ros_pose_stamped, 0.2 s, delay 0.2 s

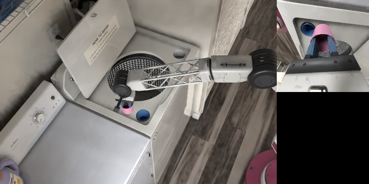R 451 997 123, 0 1 -100, 48 88 1, 29. Camera -420 1085 1497, 55 -10 -83, -29 -95 -8
pose: {position: {x: 0.4509, y: 0.9973, z: 0.1229}, orientation: {x: 0.245, y: 0.969, z: 0.004, w: 0.000}}
gripper: {position: 0.0294}

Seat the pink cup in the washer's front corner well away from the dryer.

pose: {position: {x: 0.5129, y: 0.9153, z: 0.1213}, orientation: {x: 0.199, y: 0.980, z: 0.001, w: 0.000}}
gripper: {position: 0.0337}
